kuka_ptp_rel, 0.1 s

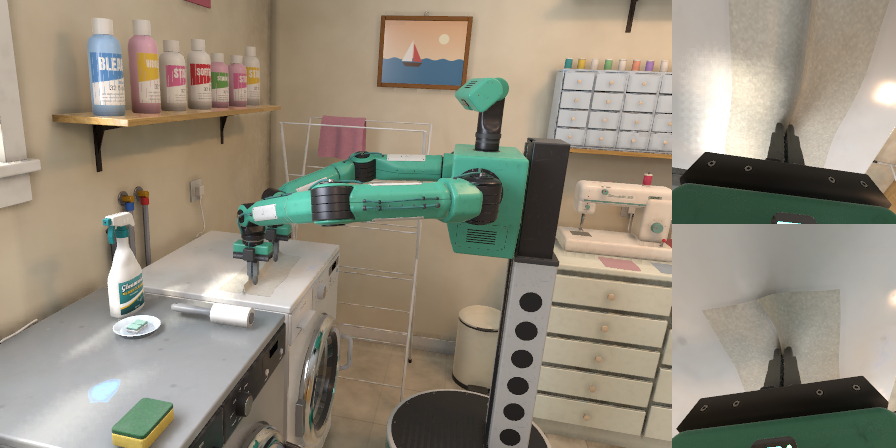R joints 89 -1 -108 50 -80 75 137, 722 38 14, 1 0 -100, -100 -5 -1, 2. L joints 91 33 -108 73 96 -73 -48, 710 250 14, 0 1 -100, -100 -5 0, 2. Torso joints 619. Camera 148 1584 603, 22 -94 -27, -97 -24 4

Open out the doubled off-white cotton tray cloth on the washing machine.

R: PTP_REL {A1 0.10, A2 0.02, A3 0.04, A4 0.06, A5 0.03, A6 0.07, A7 0.03}
R: GRIP(4.6)
L: PTP_REL {A1 0.08, A2 -0.05, A3 0.05, A4 0.03, A5 0.02, A6 -0.10, A7 0.07}
L: GRIP(3.7)
